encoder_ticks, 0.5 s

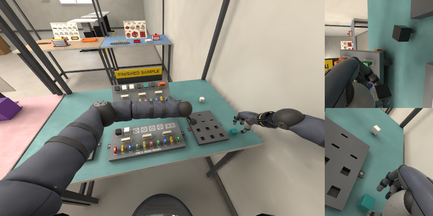R joints 72 90 -86 118 62 -46 36, 468 -404 72, 0 0 -100, 100 6 0, 25, tips 15 19 124, 15 75 125, 7 43 74, -10 40 66, -22 39 60. L joints 77 1 -94 82 24 -98 45, 595 -11 76, 25 65 -72, -93 36 0, 13, tips 15 -27 124, 15 -64 125, 6 -44 63, -10 -41 57, -22 -41 52. Torso joints 690. Base. Head 0 45. Camera 131 0 553, 71 0 -71, 0 -100 0
2872,3068,1067,3393,2752,1527,2459,25,15,19,124,15,75,125,7,43,74,-10,40,66,-22,39,60,2922,2063,978,2985,2322,936,2562,13,15,-27,124,15,-64,125,6,-44,63,-10,-41,57,-22,-41,52,690,0,0,2048,2049,2560

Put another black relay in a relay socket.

2872,3068,1067,3394,2751,1526,2460,25,15,19,124,15,74,125,7,44,74,-10,40,66,-21,39,60,2928,2081,992,3009,2335,939,2551,0,16,-40,120,17,-51,122,6,-45,63,-10,-42,56,-22,-42,51,690,0,0,2048,2049,2560
